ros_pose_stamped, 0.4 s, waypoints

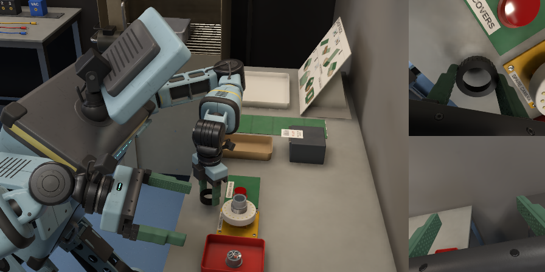R 490 -327 379, 92 29 -26, 28 -96 -6, 110. L 381 137 33, 0 -1 -100, 79 -61 0, 54. Camera 731 -885 896, -29 80 -52, 94 33 -1
right_pose: {position: {x: 0.4905, y: -0.3273, z: 0.3785}, orientation: {x: -0.787, y: -0.095, z: -0.599, w: 0.112}}
right_gripper: {position: 0.1100}
left_pose: {position: {x: 0.3810, y: 0.1371, z: 0.0333}, orientation: {x: 0.898, y: 0.440, z: -0.004, w: 0.003}}
left_gripper: {position: 0.0540}

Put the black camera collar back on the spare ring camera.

right_pose: {position: {x: 0.4900, y: -0.3275, z: 0.3787}, orientation: {x: -0.787, y: -0.095, z: -0.600, w: 0.112}}
left_pose: {position: {x: 0.3935, y: 0.1301, z: 0.1087}, orientation: {x: 0.833, y: 0.554, z: -0.003, w: 0.003}}
left_gripper: {position: 0.0440}
